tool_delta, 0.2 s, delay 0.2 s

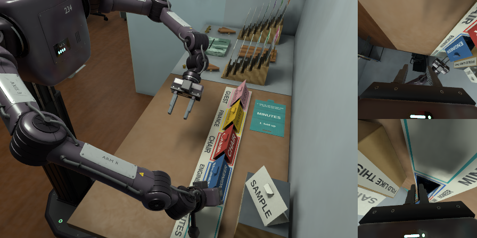R 122 735 476, 57 62 54, -82 50 28, 9. L -1 606 718, -34 52 -78, 93 11 -34, 48. Base. Camera 783, 0 66 75, 100 0 0

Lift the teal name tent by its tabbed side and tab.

R486517451506516492501 L532525446498524501500 B500500500
